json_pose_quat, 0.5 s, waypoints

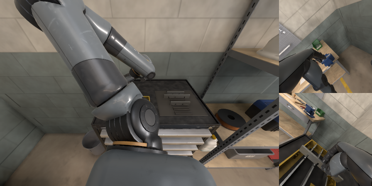R 198 -517 74, 11 4 -99, 98 13 12, 0, tips 17 39 123, 24 55 124, 6 54 124, -13 42 57. L 498 -42 338, 0 0 -100, -100 0 0, 96, tips 17 13 122, 29 -106 123, 6 -107 125, -18 -107 121. Head -85 39. Camera 58 -86 437, 7 -77 -63, -100 -9 0
{"right": {"position": [0.198, -0.517, 0.074], "rotation": [0.031, 0.656, 0.752, 0.051], "gripper": 0.000, "thumb": [0.017, 0.039, 0.123], "index": [0.024, 0.055, 0.124], "middle": [0.006, 0.054, 0.124], "ring": [-0.013, 0.042, 0.057]}, "left": {"position": [0.498, -0.042, 0.338], "rotation": [0.000, -0.707, 0.707, 0.000], "gripper": 0.096, "thumb": [0.017, 0.013, 0.122], "index": [0.029, -0.106, 0.123], "middle": [0.006, -0.107, 0.125], "ring": [-0.018, -0.107, 0.121]}, "head": [-1.481, 0.679]}

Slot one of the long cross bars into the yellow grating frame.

{"right": {"position": [0.200, -0.514, 0.062], "rotation": [0.039, 0.643, 0.765, 0.020], "thumb": [0.022, 0.072, 0.105], "index": [0.023, 0.037, 0.115], "middle": [0.006, 0.038, 0.115], "ring": [-0.013, 0.041, 0.058]}, "left": {"position": [0.498, -0.041, 0.337], "rotation": [0.000, -0.708, 0.706, 0.000]}}
